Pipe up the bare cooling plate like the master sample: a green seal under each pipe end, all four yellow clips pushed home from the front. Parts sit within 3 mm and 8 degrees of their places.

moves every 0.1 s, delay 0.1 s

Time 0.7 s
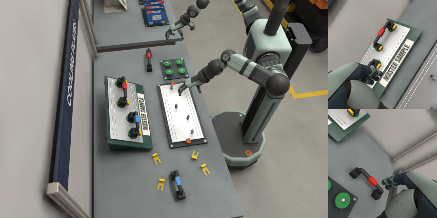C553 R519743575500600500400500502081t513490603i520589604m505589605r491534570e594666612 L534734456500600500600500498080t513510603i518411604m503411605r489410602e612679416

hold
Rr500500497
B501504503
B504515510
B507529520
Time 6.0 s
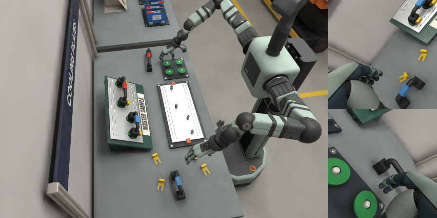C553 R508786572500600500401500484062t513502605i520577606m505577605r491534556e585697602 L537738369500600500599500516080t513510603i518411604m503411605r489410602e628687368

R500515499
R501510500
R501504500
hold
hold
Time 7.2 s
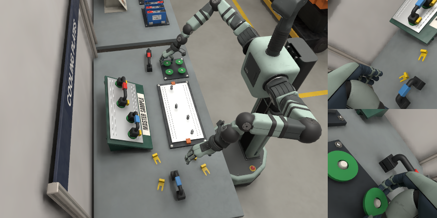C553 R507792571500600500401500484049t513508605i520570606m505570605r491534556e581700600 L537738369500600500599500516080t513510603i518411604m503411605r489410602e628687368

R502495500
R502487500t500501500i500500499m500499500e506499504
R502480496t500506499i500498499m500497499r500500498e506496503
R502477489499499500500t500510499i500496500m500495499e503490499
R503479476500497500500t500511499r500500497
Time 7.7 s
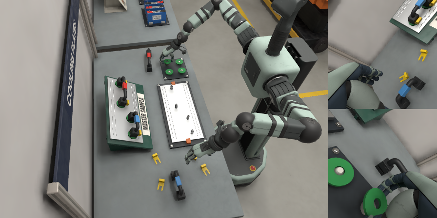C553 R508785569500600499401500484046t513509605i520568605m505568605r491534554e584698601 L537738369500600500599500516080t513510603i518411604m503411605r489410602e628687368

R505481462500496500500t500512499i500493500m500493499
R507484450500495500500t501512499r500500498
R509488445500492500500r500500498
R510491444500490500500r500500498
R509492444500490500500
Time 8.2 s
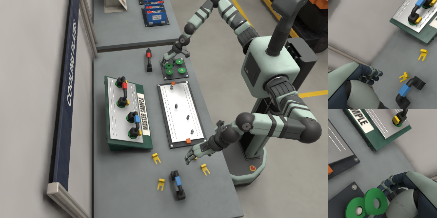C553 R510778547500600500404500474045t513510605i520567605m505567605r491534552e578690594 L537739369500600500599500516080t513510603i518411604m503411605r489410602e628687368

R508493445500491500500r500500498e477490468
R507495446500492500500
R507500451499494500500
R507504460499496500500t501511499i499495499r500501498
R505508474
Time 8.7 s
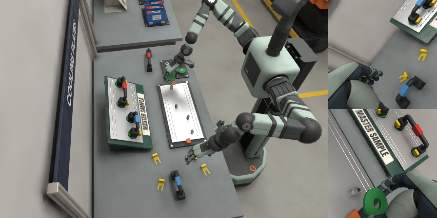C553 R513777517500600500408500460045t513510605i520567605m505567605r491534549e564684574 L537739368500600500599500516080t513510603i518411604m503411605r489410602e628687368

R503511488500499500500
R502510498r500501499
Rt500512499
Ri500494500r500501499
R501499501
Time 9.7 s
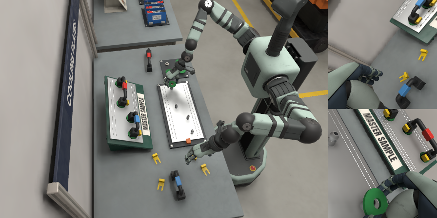C553 R514782513500600501409500459045t513510605i520567605m505567605r491536547e561686569 L537738369500600500599500516080t513510603i518411604m503411605r489410602e628687368

R499513499501500501500t500511499i499495499
R501514500
R501512500t501510499
R501509501t501511499
R501506501
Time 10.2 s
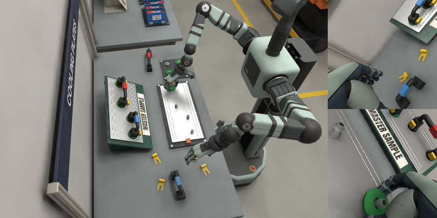C553 R513789512499600502409500459045t513509605i519567605m505567605r491536547e558690566 L537738369500600500599500516080t513510603i518411604m503411605r489410602e628687368

Rt501513499m500496499
Rt502511499i500494500m500497500
R499500500t501507499i500498500m500499500
Rt500505499m500501500r500500501
R499497500t500503500i500500501m500502501r500499502
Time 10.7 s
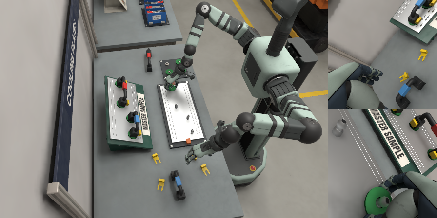C553 R514790512499600502409500459039t513511604i520564605m505561604r491536547e557691566 L537738369500600500599500516080t513510603i518411604m503411605r489410602e628687368

R500491500t500503500i500501500r500499503
R500485500t500502500m500502500r500499504
R500480500m500501500
R500480500t500503500i500499500m500499500r500499503
R501483501t500501500i500502500m500503500r500499504e505493503
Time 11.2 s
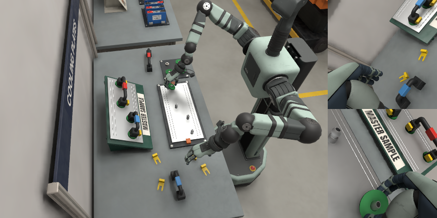C553 R513784511499600502409500459040t513512604i520565605m505564605r491535551e559687567 L537739368500600500599500516080t513510603i518411604m503411605r489410602e628687368

R501488501t500499500m500503500r500499504e503496503
Rt500499500r500500503
hold
hold
R501499501
R501496501t500496500i500503500m500503500
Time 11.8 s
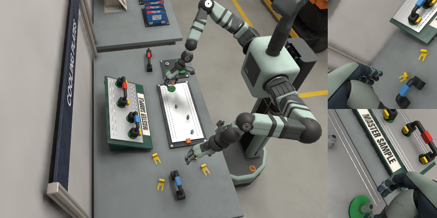C553 R513780511499600502409500459042t513512604i520567605m505567605r491534556e560685568 L537739368500600500599500516080t513510603i518411604m503411605r489410602e628687368

R501490501t500493500i500507500m500507500
R501485506500501500500t500490500i500510500m500509500
R501484515
R500486528500503500500m500504500
R498489541499507500500
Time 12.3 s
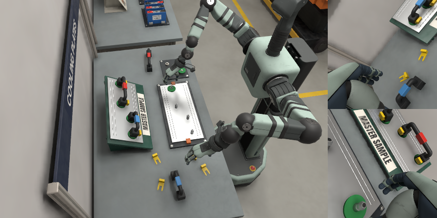C553 R513775514499600502408500460060t512503604i520576605m505575605r491534556e564682571 L537739368500600500599500516080t513510603i518411604m503411605r489410602e628687368

R497494548499510500500
R497499550499512499500
R497504549499512499500e517513530
R497508546499510500500
R498512540500507500500
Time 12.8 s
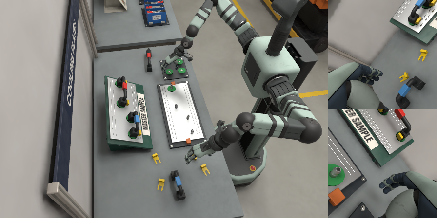C553 R512773538500600500403500476063t512502604i520577605m505577605r491534556e574684587 L537738369500600500599500516080t513510603i518411604m503411605r489410602e628687368

R499514529500504500500
R500516518500502500500
R500515508500501500500
R501511503
hold
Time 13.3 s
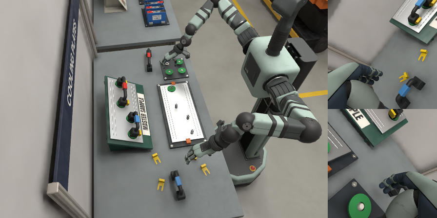C553 R511781551500600500401500484063t512502604i520577605m505577605r491534556e578691594 L537738369500600500599500516080t513510603i518411604m503411605r489410602e628687368

R501500500
hold
hold
R501505500
R501511499
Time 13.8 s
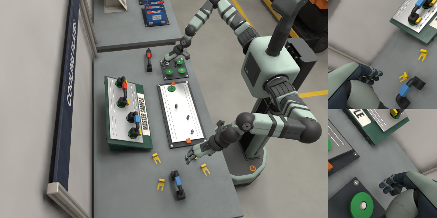C553 R511782551500600500401500484063t512502604i520577605m505577605r491534556e577691594 L537738369500600500599500516080t513510603i518411604m503411605r489410602e628687368

R500516499
R499518499
R500517500
R501513501
R502507501
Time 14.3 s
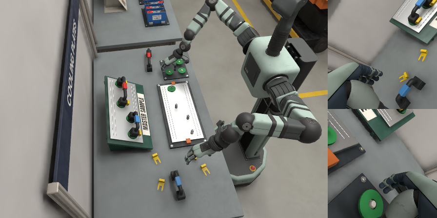C553 R511790551500600500401500484063t512502604i520577605m505577605r491534556e573695592 L537738369500600500599500516080t513510603i518411604m503411605r489410602e628687368

hold
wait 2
Rt500503500i500497500m500498500
Rt500506500i500494500m500495500
Ri500494500
R501499500t500505500i500494500m500495500
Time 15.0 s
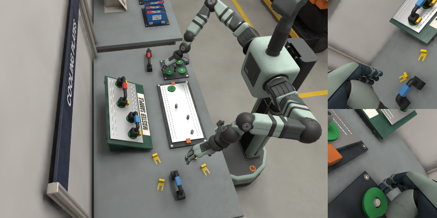C553 R511792551500600500401500484058t513504604i520574605m505575605r491534556e573696592 L537738369500600500599500516080t513510603i518411604m503411605r489410602e628687368

Rt500505500i500495500m500495500
Rt500505500m500495500
Rm500498500r500500499
Rt501508499i500496500m500497499r500500498
R501498501t501512499i500494500m500496499
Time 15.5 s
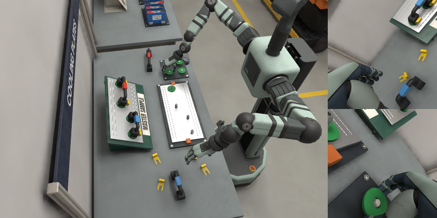C553 R511792551500600500401500484047t513509604i520569605m505569605r491534555e573696592 L537738369500600500599500516080t513510603i518411604m503411605r489410602e628687368

R501491501r500500497
R502483499t500512499i500492500m500494499
R504478491500499500500r500500498
R507477480500498500500r500500498
R511478465501497500500t501512499i499493499r500500498e491484482
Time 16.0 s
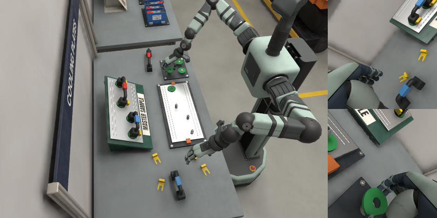C553 R512785548500600500401500483045t512510604i520568606m505568605r491534552e575693592 L537738369500600500599500516080t513510603i518411604m503411605r489410602e628687368

R515482452501496500500
R516487447500494500500t501511499r500501498
R515490446500492500500i499494499m500495499r500501498
R515492448500490500500r500501498
R516494449499488500500r500501498
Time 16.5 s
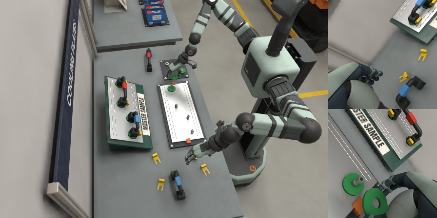C553 R518777522500600501404500472045t512510604i520567605m505568605r491535549e567683578 L537739368500600500599500516080t513510603i518411604m503411605r489410602e628687368

R517495449499487500500
R517496446499487500500e487496462
R516497446500487500500e488499460
R516497445500487500500e490500458
R516497446499489500500e493499457
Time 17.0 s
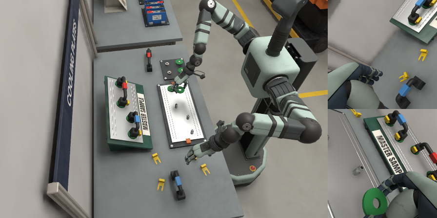C553 R526775493500600500413500450045t512510604i520568605m505568605r491536547e560679558 L537739368500600500599500516080t513510603i518411604m503411605r489410602e628687368

R517499446499491500500e494502455
R517501447500492500500e496505453
R516503450500494500500e499507455
R513505456499496500500
R510507466499498500500
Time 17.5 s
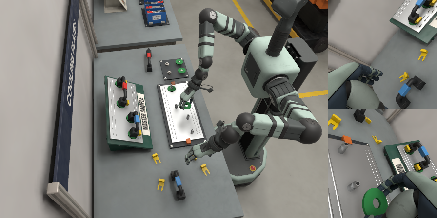C553 R534776464500600500421500438045t512510604i520567605m505568605r491536547e557680533 L537739368500600500599500516080t513510603i518411604m503411605r489410602e628687368

R506510479
R503511492500499500500
R501507499
hold
hold
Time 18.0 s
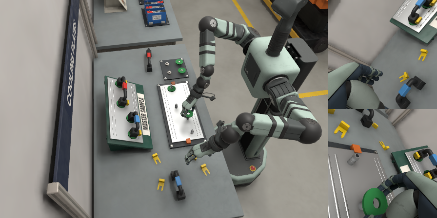C553 R535781456501600500423500437045t512510604i520567605m505568605r491536547e557685523 L537738369500600500599500516080t513510603i518411604m503411605r489410602e628687368

hold
hold
hold
R500500502t502512499r500501500
R500500503
hold
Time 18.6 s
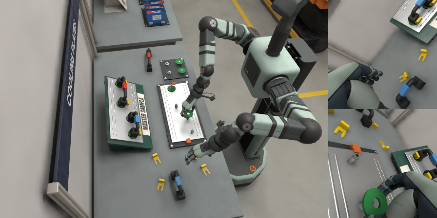C553 R535781456500600500423500437045t513510604i520568605m505568605r491536547e557685523 L537738368500600500599500516080t513510603i518411604m503411605r489410602e628687368

hold
hold
R501503499
R501507498
R501510499500500501500 L501499501
R501512499
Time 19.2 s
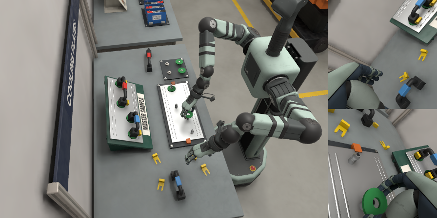C553 R535782456500600500423500437045t513510604i520568605m505568605r491537547e557686522 L537738368500600500599500516080t513510603i518411604m503411605r489410602e628687368

R502513500
R502512501
R501510501
R501507500
R501504500
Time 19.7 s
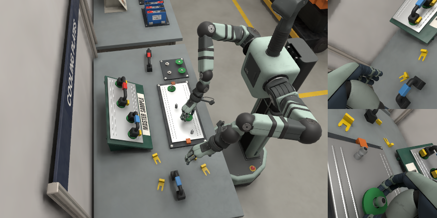C553 R535789455500600500423500437045t514510604i520568605m505568605r491537547e555690520 L537739368500600500599500516080t513510603i518411604m503411605r489410602e628687368

hold
hold
Rt500509499i500495500m500497500
Rt500503500i500498500m500499500
Rt500499500i500501500m500501500
hold
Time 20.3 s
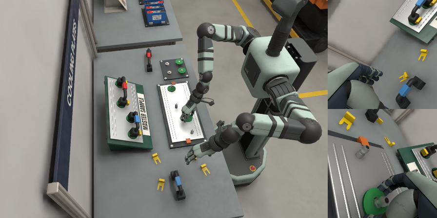C553 R535790455500600500423500437046t513509604i520568605m505568605r491537547e555691519 L537738368500600500599500516080t513510603i518411604m503411605r489410602e628687368

Rt500499500i500501500m500501500
Ri500501500m500501500
Rt500497500i500503500m500503500
Rt500493500i500507500m500508500r500499502
Rt500491500i500507500m500508500r500498505
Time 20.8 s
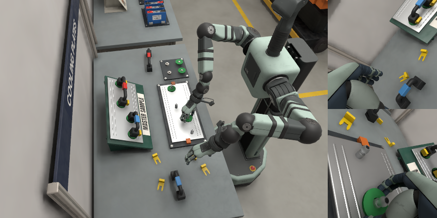C553 R535790455500600500423500437050t513508605i520570605m505570605r491537547e555691519 L537739368500600500599500516080t513510603i518411604m503411605r489410602e628687368

Rt500495500r500498506
Rt500499500m500504500r500498505
Rr500499504
R501498501
R501492501
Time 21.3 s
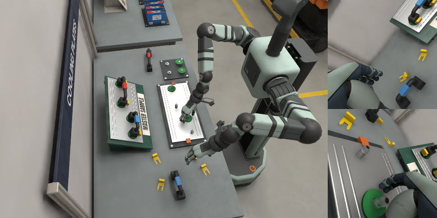C553 R536790455500600500423500437064t513501605i520577605m506578605r491534554e555691519 L537738368500600500599500516080t513510603i518411604m503411605r489410602e628687368

R500484502m500499500
R500481506m500498500
R500481514
R500483529e498487530
R499486543500499500500
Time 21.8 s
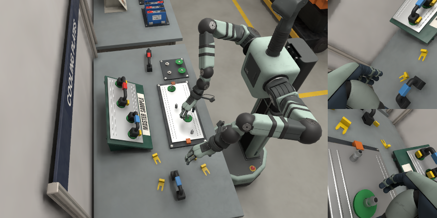C553 R535783457499600500423500437063t513502605i520577605m506577605r491534555e556686523 L537739368500600500599500516080t513510603i518411604m503411605r489410602e628687368

R499489552
R499491555500499500500
R498493555500498499500
R498494557500498499500
R499495558500498500500
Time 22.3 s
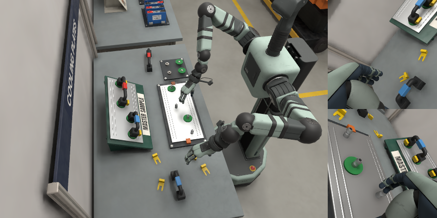C553 R535777483500600500424500435063t513502605i520577605m506577605r491534555e558680550 L537738369500600500599500516080t513510603i518411604m503411605r489410602e628687368

R499496558500498500500e521509566
R499497557500497500500
R498498556500497500500
R497499555500497500500
R495500554
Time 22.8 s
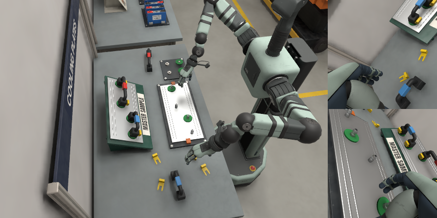C553 R534776516500600499427499431063t513502605i520577605m506577605r491534555e575686589 L537738369500600500599500516080t513510603i518411604m503411605r489410602e628687368

R495499555501499500500
R496499555501498499500
R496502554e538533533
R497504551e535546529
R499507541e527549520
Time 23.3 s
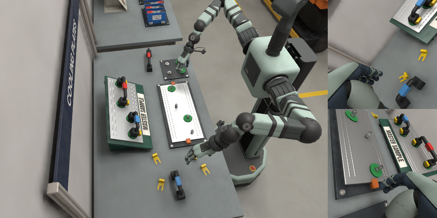C553 R532776542500600499429500429063t513502605i520577605m506577605r491534555e593698606 L537738369500600500599500516080t513510603i518411604m503411605r489410602e628687368

R500510530
R501512516501500500500
R502512506
R502508501
hold
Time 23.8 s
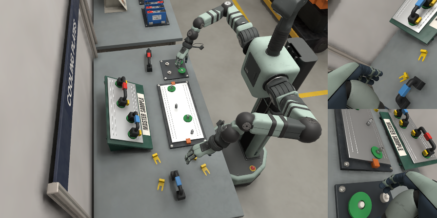C553 R532782555501600500430500429063t513502605i520577605m506577605r491534555e602716612 L537738369500600500599500516080t513510603i518411604m503411605r489410602e628687368

hold
R502499501
hold
hold
hold
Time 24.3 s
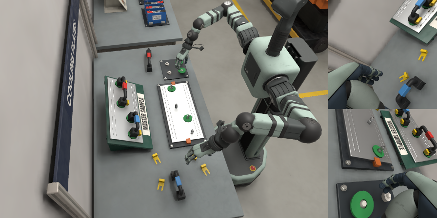C553 R532782555500600500429500429063t513502605i520577605m506577605r491534555e602716612 L537738369500600500599500516080t513510603i518411604m503411605r489410602e628687368

hold
R502500500
hold
R502499500
R502499500
R502499500
hold
R502502500
R502507499e497499500
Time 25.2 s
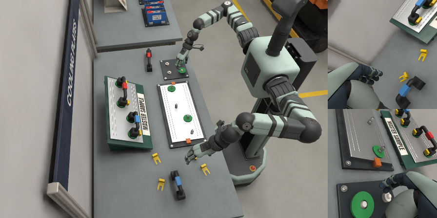C553 R532782555500600500429500429063t513502605i520577605m506577605r491534555e602716612 L537738369500600500599500516080t513510603i518411604m503411605r489410602e628687368

R502513499
R502517498
R502517498500499501500
R502515500
R502509501
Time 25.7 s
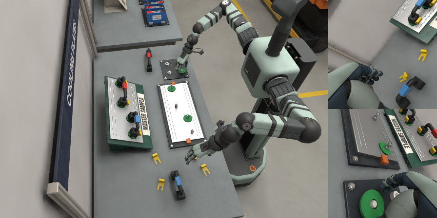C553 R532790554500600500430500429063t513502605i520577605m506577605r491534555e599714611 L537738369500600500599500516080t513510603i518411604m503411605r489410602e628687368

R502504501
hold
R501499500
hold
hold
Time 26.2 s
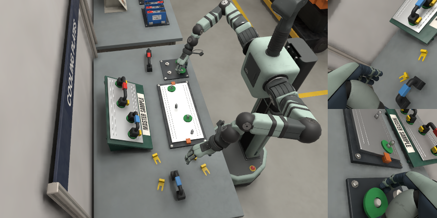C553 R532792554500600500430500429063t513502605i520577605m506577605r491534555e598713611 L537738369500600500599500516080t513510603i518411604m503411605r489410602e628687368

Rt500503500i500496500m500496500
R501500500t500507500i500494500m500493500
R500500500t500510500m500495500
Rt500504500i500495500m500495500
Rt500504500i500495500m500495500
Rt500501500i500499500m500499500
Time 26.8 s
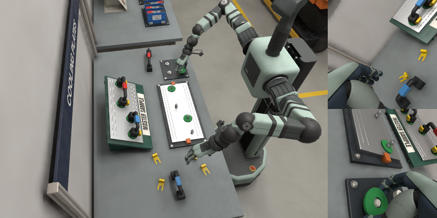C553 R532792554500600500430500429049t513509605i520570605m505570605r491534555e597712610 L537738369500600500599500516080t513510603i518411604m503411605r489410602e628687368

Rt500506500i500498500m500498500r500500499
Rt500511499i500496500m500497499r500500497
R502494501t500512499i500495500m500495499
R502486501t500511499i500493500m500494499
R502481495m500493499r500500498
R502481486t501511498r500500498e493488497
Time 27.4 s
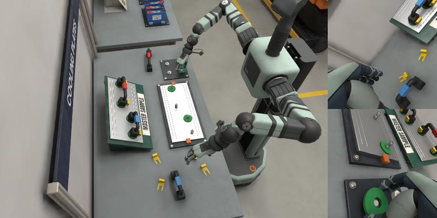C553 R532789554500600500430500429045t512511605i520569605m506569605r491534552e599713611 L537738369500600500599500516080t513510603i518411604m503411605r489410602e628687368

R503484473501501500500r500500498
R504488458
R505489447500501500500t501512499i499494499r500501498
R506490443
R506491444499501500500
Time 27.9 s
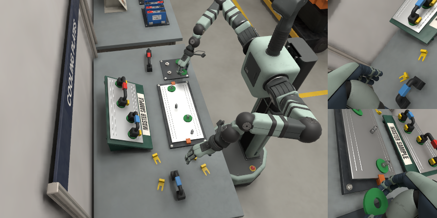C553 R533782534500600501429501430045t513511604i520568605m506568605r491534550e582696599 L537738369500600500599500516080t513510603i518411604m503411605r489410602e628687368

R506491445499502500500r500501498
R507492445e463480450
R507494443499502500500e466483443
R506495443e470486438
R505495443500502500500e476487435
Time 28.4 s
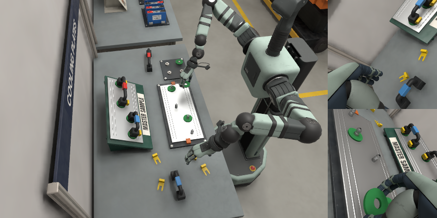C553 R535778506500600500427500431045t513510604i520568605m506568605r491535547e565686578 L537738369500600500599500516080t513510603i518411604m503411605r489410602e628687368

R505495443500503500500
R506496443
R506497443499502501500
R505498444499502500500
R504498443499502500500
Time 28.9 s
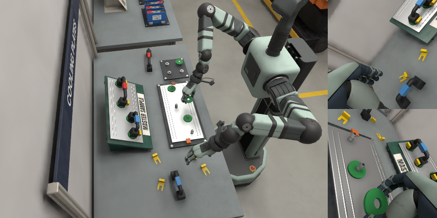C553 R537776475500600500425500434045t513510604i520568605m506568605r491535547e557680543 L537739368500600500599500516080t513510603i518411604m503411605r489410602e628687368

R505498444t502512499m499495500r500501499e505509447
R506498445500501500500e507512450
R506499447e510513452
R505501450500501501500e512515456
R505504458t500511499i500495500m500495499
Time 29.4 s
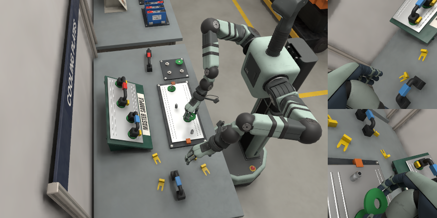C553 R539776445501600500423501436045t514511605i520568605m505568606r491536546e560684515 L537738368500600500599500516080t513510603i518411604m503411605r489410602e628687368

R504507471t500510499
R502510487e500516487
R501509497499500500500
R501504501
R501501501
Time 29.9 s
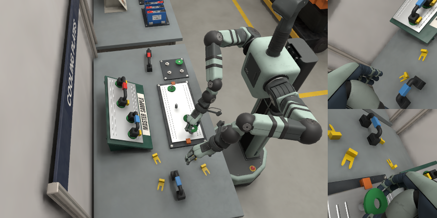C553 R540780431500600500423500437045t514511605i520568605m505568606r491536546e562692504 L537738368500600500599500516080t513510603i518411604m503411605r489410602e628687368

hold
R501499501
hold
Rt499509499m501496499
R500499503
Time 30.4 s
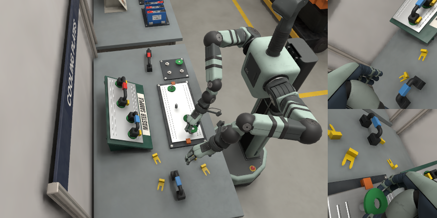C553 R540781431500600500423500437045t514511605i520568605m505568606r491536546e562692503 L537739368500600500599500516080t513510603i518411604m503411605r489410602e628687368

R500499503
R500499502
Rt500511499m500495499
hold
R501500501
R501503500
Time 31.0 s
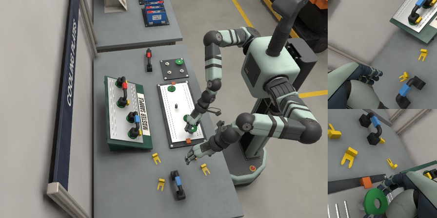C553 R540781431500600500423500437045t513511604i520568605m506568605r491536546e562692504 L537739368500600500599500516080t513510603i518411604m503411605r489410602e628687368

R502506499500500501500
R502510499
R501512499e496515498
R501513500e494518499
R500513502e495517499
